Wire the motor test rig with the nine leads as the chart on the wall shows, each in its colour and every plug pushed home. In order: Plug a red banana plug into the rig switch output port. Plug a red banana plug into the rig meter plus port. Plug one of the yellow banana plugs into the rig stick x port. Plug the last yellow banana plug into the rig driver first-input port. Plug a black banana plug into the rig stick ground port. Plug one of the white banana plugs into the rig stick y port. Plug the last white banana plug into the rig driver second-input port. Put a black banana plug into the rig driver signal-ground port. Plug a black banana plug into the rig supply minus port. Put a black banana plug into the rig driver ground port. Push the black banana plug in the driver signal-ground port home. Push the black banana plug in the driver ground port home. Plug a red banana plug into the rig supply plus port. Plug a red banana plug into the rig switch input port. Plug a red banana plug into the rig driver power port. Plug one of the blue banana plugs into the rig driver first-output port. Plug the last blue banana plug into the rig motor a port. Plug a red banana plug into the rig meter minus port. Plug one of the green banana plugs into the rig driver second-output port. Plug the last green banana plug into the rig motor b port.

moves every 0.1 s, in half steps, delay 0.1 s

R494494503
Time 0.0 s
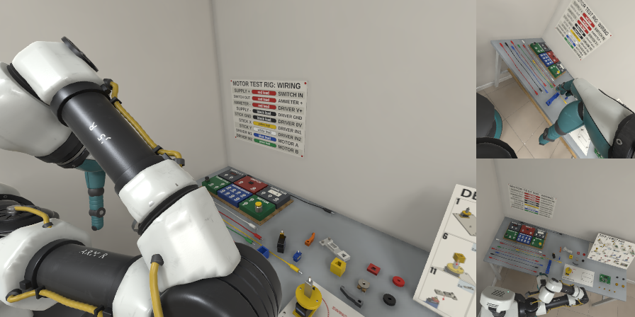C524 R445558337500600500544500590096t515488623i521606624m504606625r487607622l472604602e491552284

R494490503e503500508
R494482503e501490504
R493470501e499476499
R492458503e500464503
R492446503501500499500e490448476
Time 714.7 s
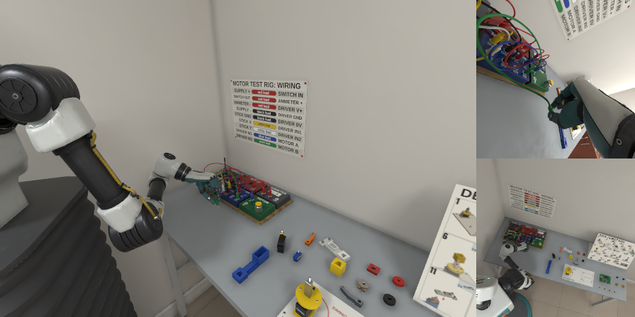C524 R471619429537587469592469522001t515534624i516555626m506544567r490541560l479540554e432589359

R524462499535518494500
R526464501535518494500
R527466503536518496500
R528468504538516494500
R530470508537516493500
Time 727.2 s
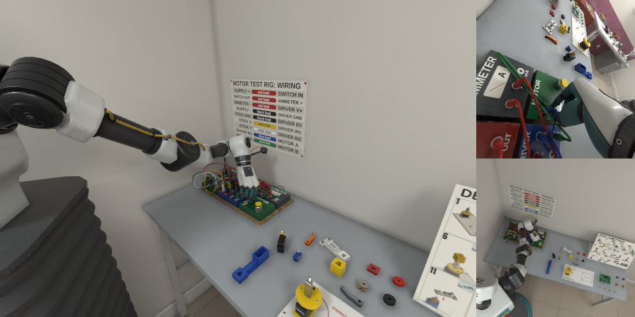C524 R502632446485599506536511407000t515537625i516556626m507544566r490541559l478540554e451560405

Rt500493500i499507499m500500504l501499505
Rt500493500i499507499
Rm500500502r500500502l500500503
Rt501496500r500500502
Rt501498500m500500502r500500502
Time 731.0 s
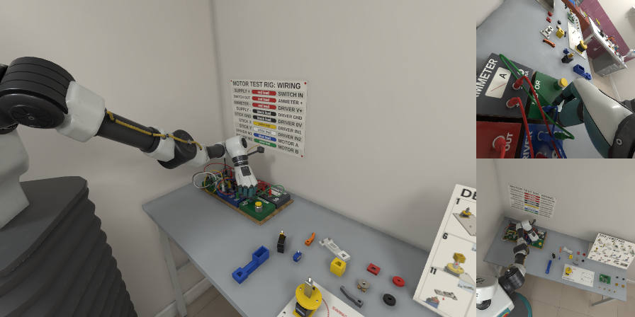C524 R502633447492600502537505407000t515536625i516557627m506544568r490540560l479539554e448560408

Rt501511497m500500497r500501497l500501498
hold
Rm500500497l500501498
Rm500500497r499501499
hold
R496494495496498495500
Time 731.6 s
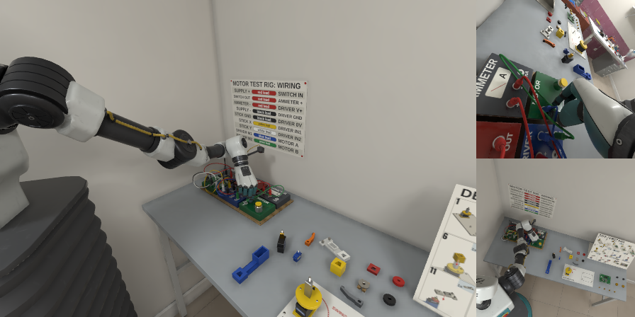C524 R502633447492600502537505407000t515536625i516557627m506544564r490541557l479541551e448560408

R496488491493496490500m500501499r500501499l500501499
R495484489491494482500
R493484488494490472500
R492486489498486467500
R492488489501486464500
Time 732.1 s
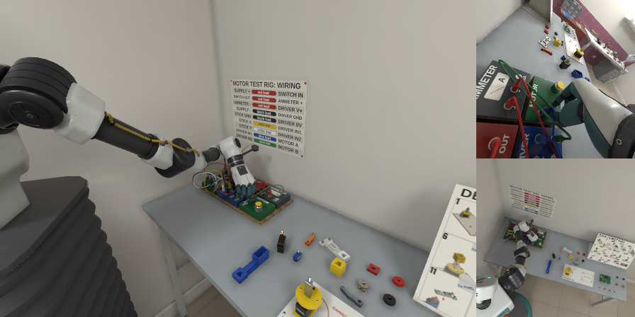C524 R502631446506600497542495409001t514535625i516557627m506545563r490542556l478542551e447565404

R492488489507484465500
R492490489510484466500
R493490488511482467500
R493490490512482469500
R493490490516480471500
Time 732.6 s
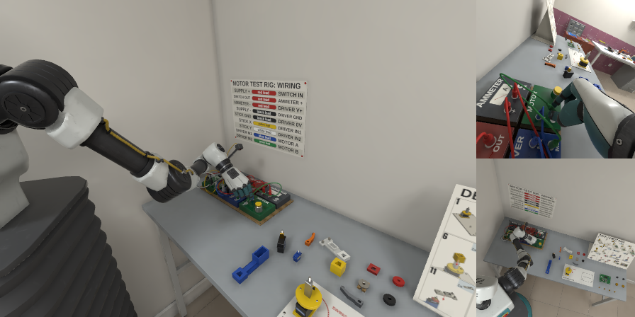C524 R501629444534594505551487415001t514535625i516557627m506545563r490542556l478542551e445576389

R493490490517480473500
R491492492517480473500
R490494493517480473500
R489496495519478476500
R489498495521476477500
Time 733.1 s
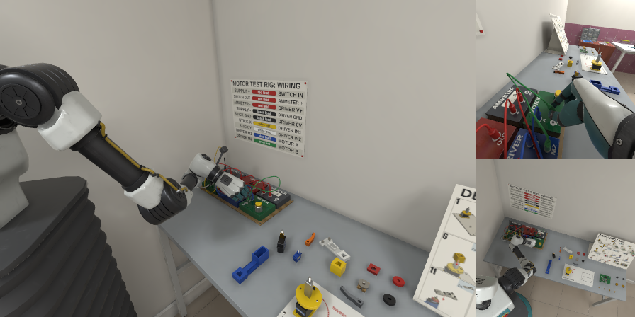C524 R500627443552582525561485422001t514535625i516557627m506545563r490542556l478542551e444582374

R489500498521474477500
R490504500520474480500
R491504502519476481500
R491504502515480487500
R491502502511486492500
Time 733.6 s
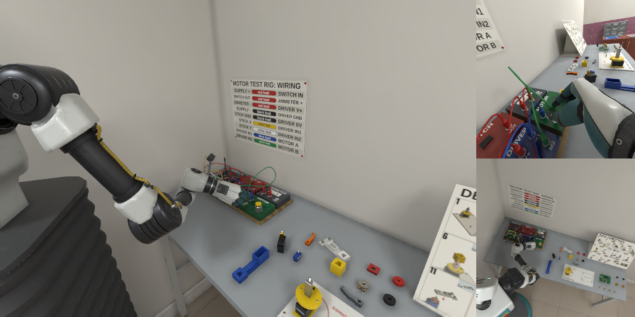C524 R499627443557566549574485434001t514535625i516557627m506545563r490542556l478542551e443584361

hold
hold
hold
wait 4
R500498503
hold
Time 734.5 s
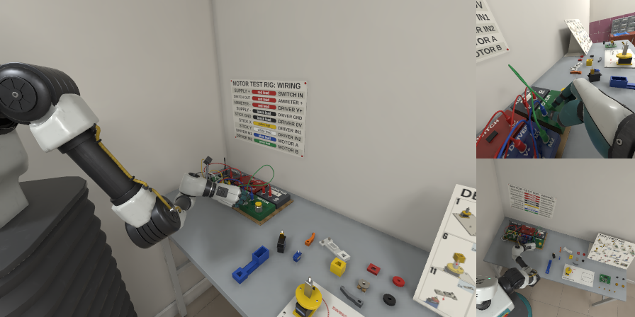C524 R498628444556563553576486437001t514535625i516557627m506545563r490542556l478542551e443585358

hold
hold
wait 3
R498498501505500506500
R501498502511500515500
R501500502513500518500
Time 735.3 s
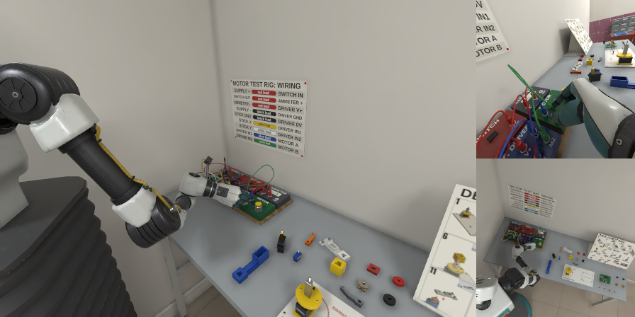C524 R498628444555563554576487437001t514535625i516557627m506545563r490542556l478542551e444585358

R500502500512500516500
R499504498
R499502498
R497502500
R497502500
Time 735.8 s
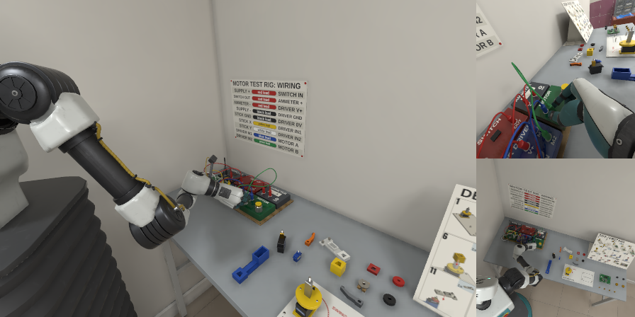C524 R498629444549564559577500436001t514535625i516557627m506545563r490542556l478542551e447583356

R497504500
R497506500
hold
hold
hold
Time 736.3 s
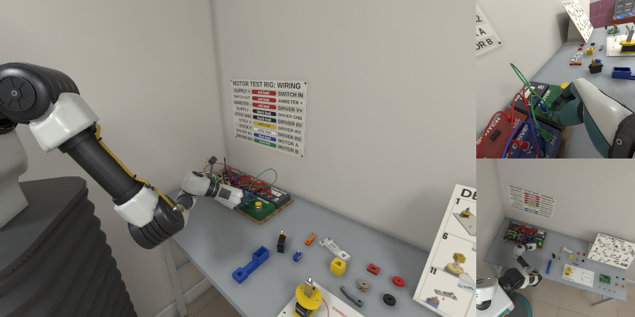C524 R498630444549564559577500436001t516535625i516556627m506545563r490542556l478542551e446583356

R496502498
R495500496
R494500495
R494500495
R494502495
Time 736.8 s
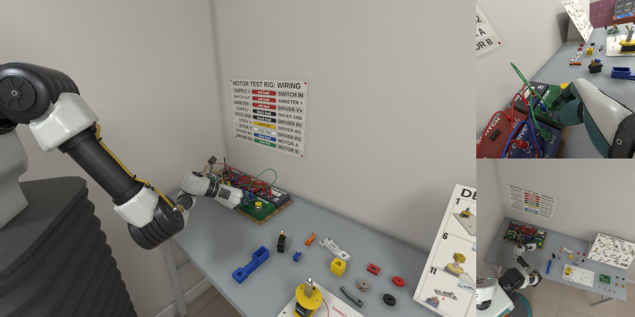C524 R498630444549564559577500436001t516535625i516556627m506545563r490542556l478542551e446583355

R494502495t499512496i502487496r500501500
hold
hold
hold
hold
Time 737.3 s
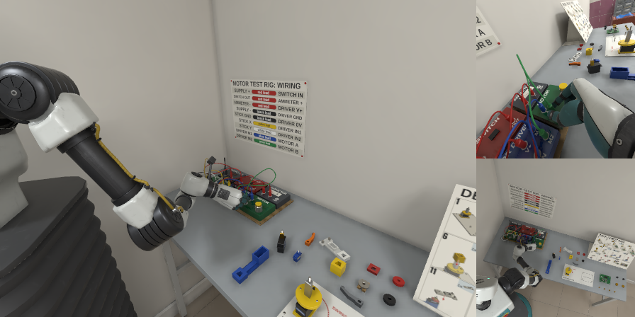C524 R497630443549564559577500436000t516535625i516557627m506545563r490543556l478542550e446583355

hold
R497500500
R497498500
R497496500
R497494500
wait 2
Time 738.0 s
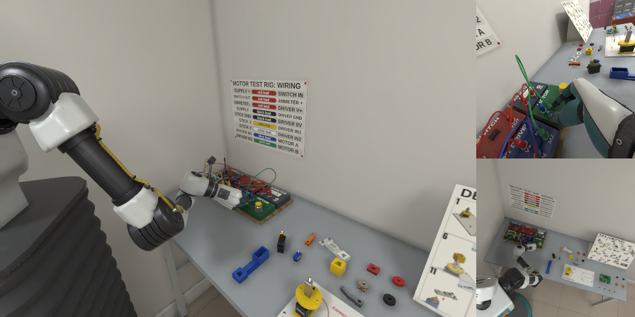C524 R497629443549565559577500436001t514535625i516557627m506545563r490543556l478542550e446583355

hold
hold
hold
R500496500
R500494500
R501494504
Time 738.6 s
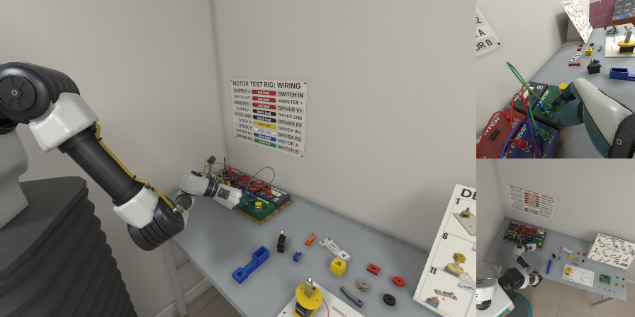C524 R497629443549564559577500436000t514535625i516557627m506545563r490543556l478542550e447583355

R500496507
R500498507
R500500503
R497502500
R497504500
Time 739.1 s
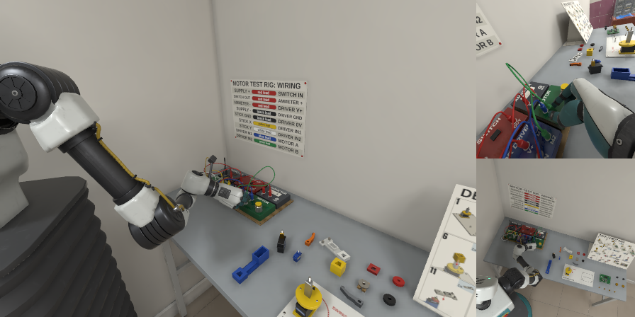C524 R498629444549565559577500436000t514535625i516557627m506545563r490543556l478542550e447583356

R497504500
R497504500
hold
hold
hold
hold
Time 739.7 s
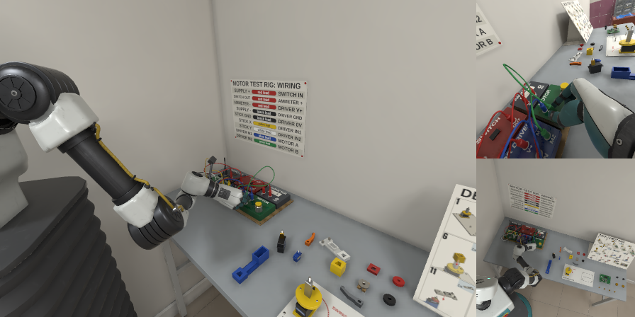C524 R498630444549564559577500436000t514535625i516556627m506545563r490543556l478542550e446583356

R497500500
hold
R496500498
R494500499
hold
R494500499
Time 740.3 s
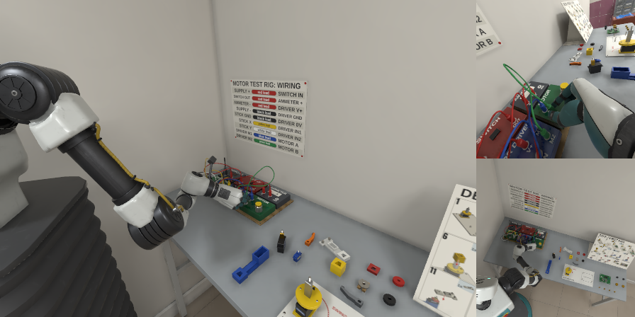C524 R498630444549564559577500436000t514535625i516556627m506545563r490543556l478542550e446583356

R494502499
hold
hold
R496502498
R496504498
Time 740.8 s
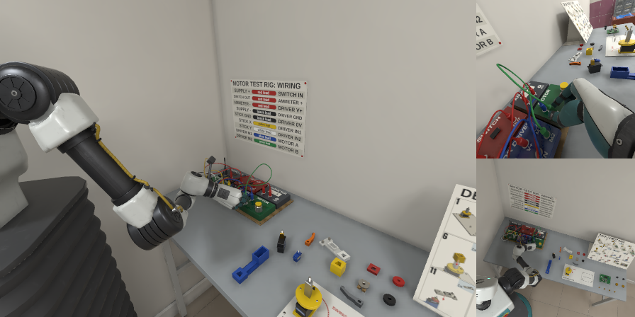C524 R497630444549564559577500436001t514535625i516556627m506545563r490543556l478542550e446584356

hold
hold
hold
hold
R497500500
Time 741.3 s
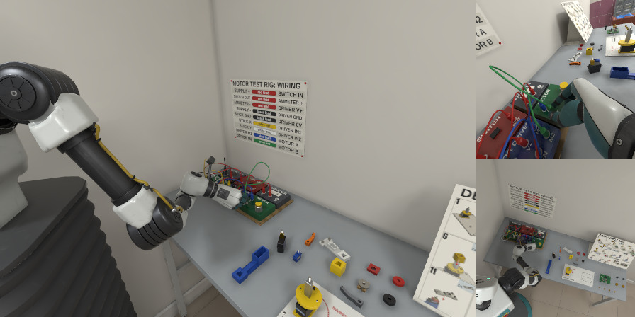C524 R497630444549564559577500436001t514535625i516556627m506545563r490543556l478542550e446584355

R497498500
R500496500
R500496500
hold
R497496500
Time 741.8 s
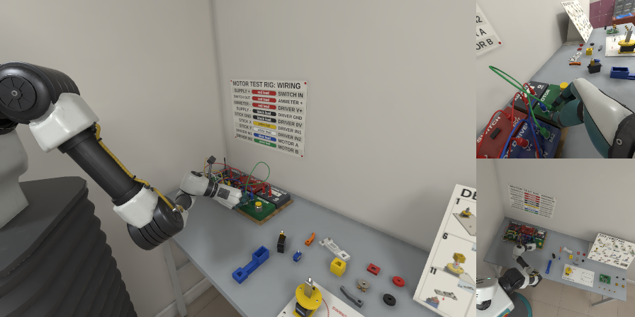C524 R497629444549564559577500436001t513535625i516556627m506545563r490543556l478542550e446584355

hold
hold
hold
Rt503512497
hold
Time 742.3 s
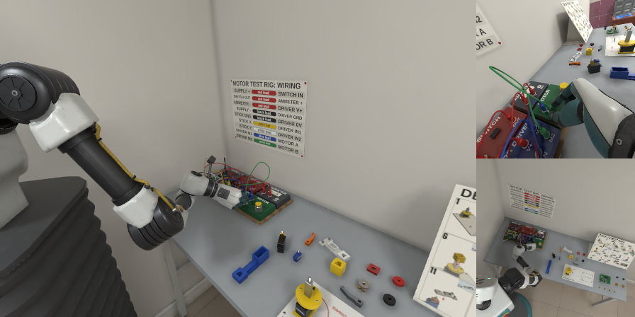C524 R497629444549565559577500436001t513535625i516556627m506545563r490543556l478542550e446583355

R498496501
R498494501
R500492503
R501494504
R501498504
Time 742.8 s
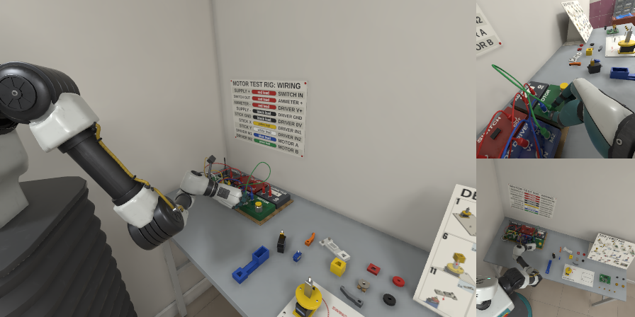C524 R497629444549564559577500436001t514535625i516556627m506545563r490543556l478542550e446583355

R500502503
R498502501
R497502500
R497504500
R497504500
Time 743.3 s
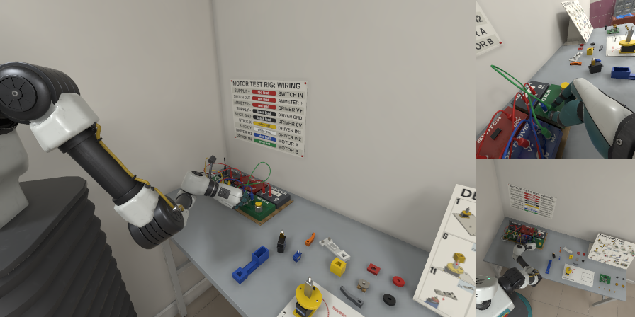C524 R497630445549564559577500436001t514535625i516556627m506545563r490543556l478542550e446583356

R497504500
hold
hold
hold
hold
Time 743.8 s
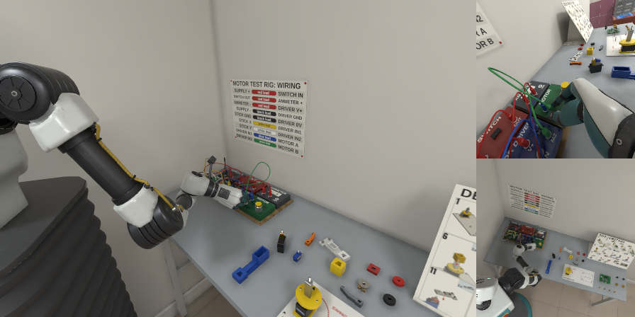C524 R497630445549564559577500436001t515535625i516556627m506545563r490543556l478542550e446584356

hold
R498502497
R496502495
R495500494
R495500494
R497502492
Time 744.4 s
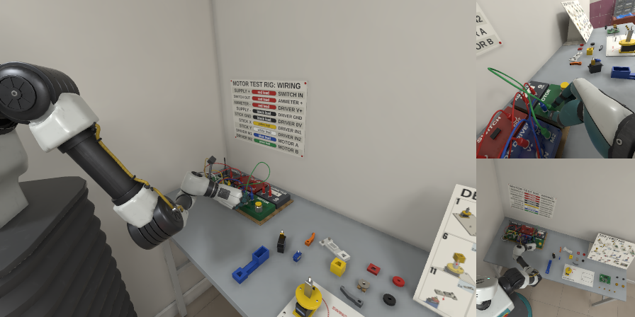C524 R497630444549564559577500436001t515535625i516556627m506545563r490543556l478542550e446584355

R497502492
hold
R496502495
hold
R498504497
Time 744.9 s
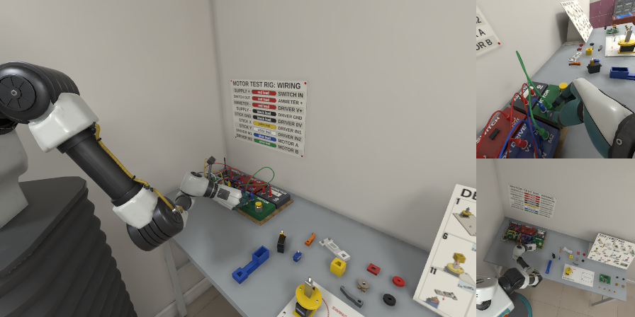C524 R497630443549564559577500436001t516535625i516556627m506545563r490543556l478542550e446583355

Rt499512496
hold
hold
hold
hold
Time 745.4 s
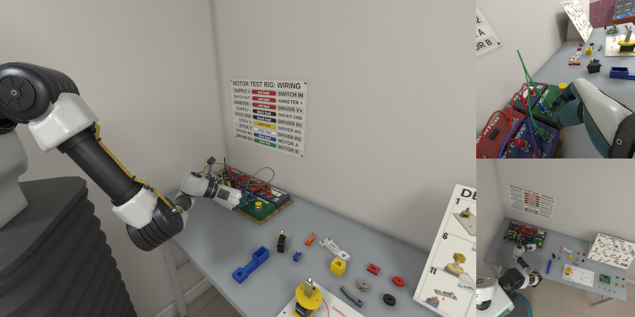C524 R497630443549564559577500436001t516535625i516556627m506545563r490543556l478542550e446583355

hold
hold
R497500500
R500496503
R501494504
R505492506
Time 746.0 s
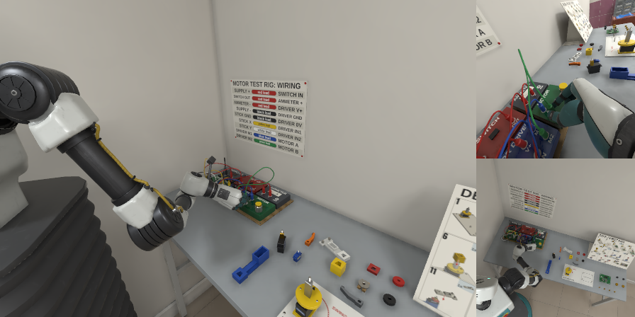C524 R497629444549564559577500436001t514535625i516556627m506545563r490543556l478542550e446583355

R503492508
R502494509
hold
hold
hold
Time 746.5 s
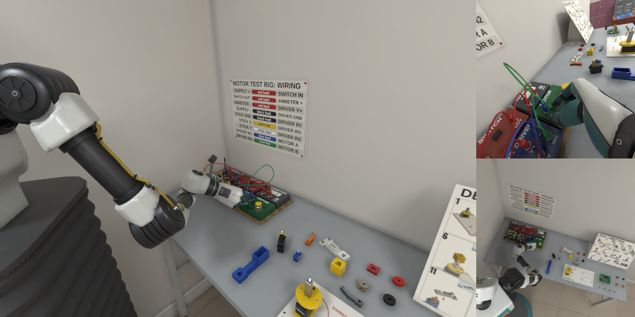C524 R498629445549564559577500436001t514535625i516556627m506545563r490543556l478542550e447583356

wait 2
R498498501
R500500503
R500502503
R498502501
hold
R494498499
hold
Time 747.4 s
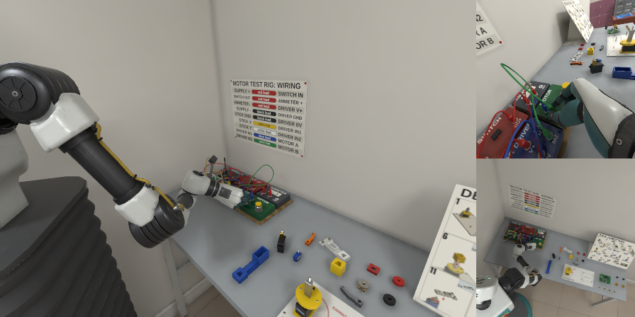C524 R498630445549565559577500436001t514535625i516556627m506545563r490543556l478542550e446583357

R495498496
hold
R495498496
hold
R493496498
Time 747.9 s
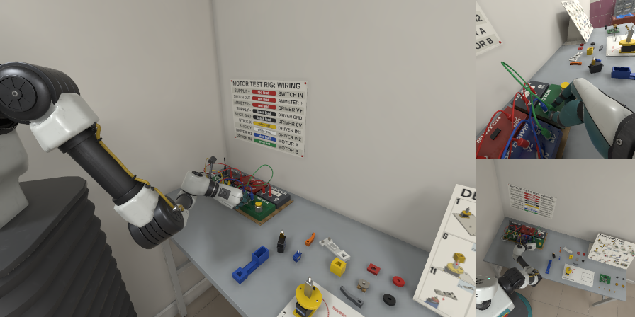C524 R498630445549564559577500436001t514535625i516556627m506545563r490543556l478542550e446584356

hold
R495498496
R496498498
R496498498
hold
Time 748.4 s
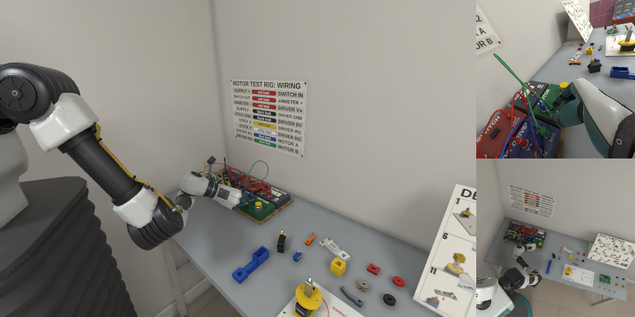C524 R497630444549564559577500436001t513535625i516556627m506545563r490543556l478542550e446584355

R497498500
hold
hold
hold
hold
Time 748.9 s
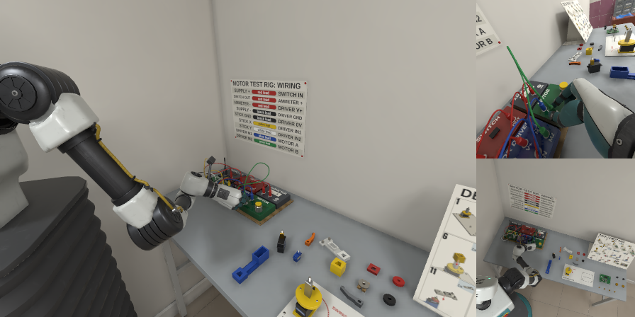C524 R497630444549564559577500436001t513535625i516556627m506545563r490543556l478542550e446584355

hold
hold
hold
R499500498t503518494i503481492m500500501l500500501
Rt504526490i505473487r500500501
R499502496498500501500t505529488i506471486
